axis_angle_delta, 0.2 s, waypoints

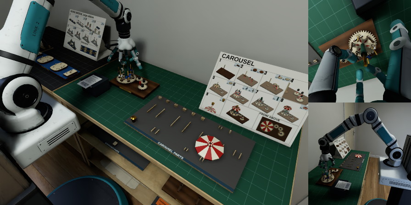R 638 119 140, 1 0 -100, 98 21 1, 29, tips 0 -22 132, 103 -33 137, 13 19 133, -13 19 133, -105 -34 136. Base. Camera -31 -570 644, 61 45 -65, 60 -80 1

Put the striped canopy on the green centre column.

position: 2.8 -9.9 1.0; rotation: -0.42 0.80 0.42 0.5; gripper: 3.1; thumb: 0.0 -0.1 0.0; index: 0.9 -0.3 -0.8; middle: 0.0 0.1 0.0; ring: -0.1 0.1 0.0; little: -0.8 -0.2 -0.7
base: 0.0 0.0 0.0
